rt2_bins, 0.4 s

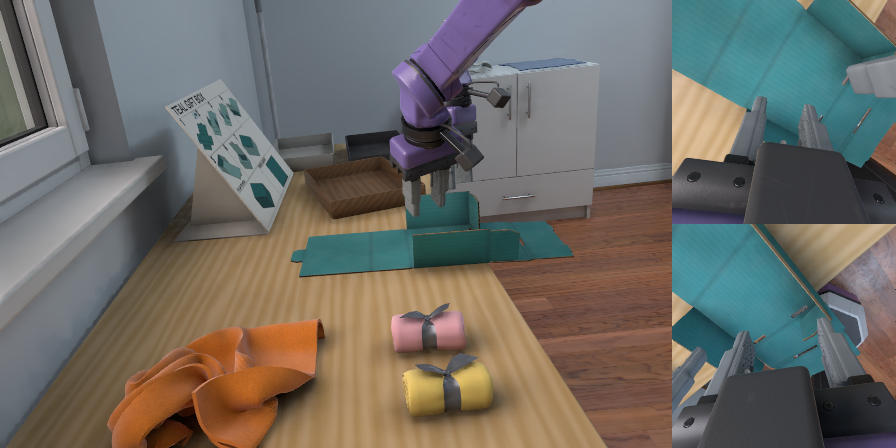R 526 -50 882, -4 14 -99, -23 -96 -13, 65. L 554 67 881, 13 -35 -93, -76 -64 13, 35. Base. Camera 364 884 1172, 36 -86 -35, -93 -35 -11

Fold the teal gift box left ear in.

0 134 130 128 133 119 183 79 117 131 129 128 141 163 160 128 128 128
